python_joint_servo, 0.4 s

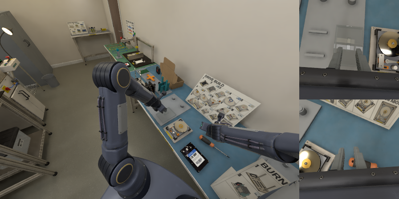R joints -17 32 -5 119 -109 21 -72, 520 -132 130, 61 2 -79, 3 -100 0, 20. L joints -9 29 -17 114 50 11 96, 526 185 126, 51 -27 -82, -47 -88 0, 30. Torso joints 580. Camera 44 40 736, 61 34 -71, 49 -87 0
right.servo_j([-0.303, 0.565, -0.094, 2.083, -1.896, 0.373, -1.254])
right.gripper.move(0.020)
left.servo_j([-0.159, 0.512, -0.294, 1.985, 0.869, 0.191, 1.679])
left.gripper.move(0.030)
torso.move(0.580)

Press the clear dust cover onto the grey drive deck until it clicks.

right.servo_j([-0.223, 0.507, -0.269, 1.965, -1.702, 0.147, -1.615])
left.servo_j([-0.160, 0.512, -0.296, 1.984, 0.868, 0.192, 1.681])
